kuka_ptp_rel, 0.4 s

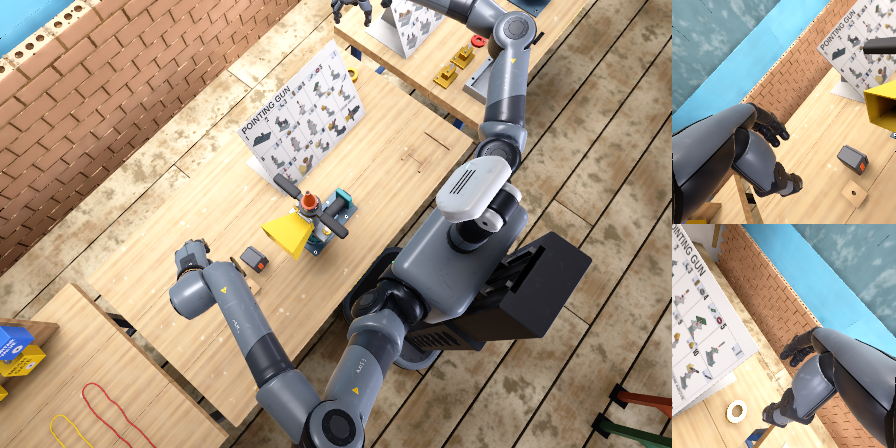R joints 89 84 -88 76 119 -52 -20, 670 -433 302, 0 0 -100, 90 43 0, 70, tips 17 3 123, 27 90 125, 6 90 124, -13 41 66. L joints 32 135 -31 128 131 -35 -5, 471 369 334, 0 -1 -100, -94 34 0, 53, tips 16 -12 124, 27 -81 125, 6 -81 125, -13 -40 66. Torso joints 621. Base. Camera 111 330 1302, 18 -23 -96, -77 -63 0

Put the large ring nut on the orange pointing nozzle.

R: PTP_REL {A1 -4.73, A2 -2.92, A3 -7.60, A4 1.11, A5 -5.93, A6 13.78, A7 11.31}
R: GRIP(70.1)
L: PTP_REL {A1 0.07, A2 -0.02, A3 0.19, A4 -0.11, A5 0.06, A6 -0.27, A7 0.08}
L: GRIP(53.2)
SET_torso({t1 -1.5})
